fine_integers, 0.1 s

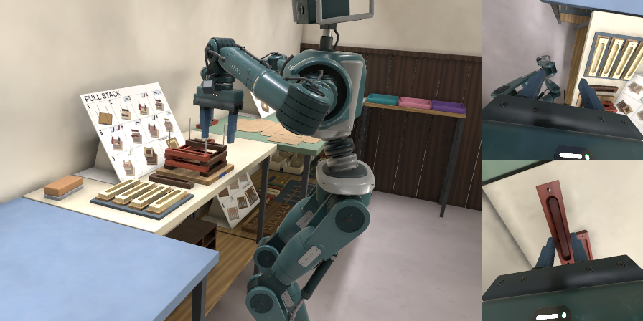R 480 -434 83, 0 0 -100, -96 28 0, 30. L 290 330 225, 0 0 -100, 93 -37 0, 66. Base. Camera 108 1356 493, 11 -95 -30, -99 -13 6
47991,-43351,8267,18800,-25142,42,2972,29033,32992,22479,25977,17658,-8,6582,0,0,0

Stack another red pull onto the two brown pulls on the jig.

47011,-39072,9518,18803,-25145,15,2001,29026,33012,22444,25976,17657,-9,6582,0,3,-1
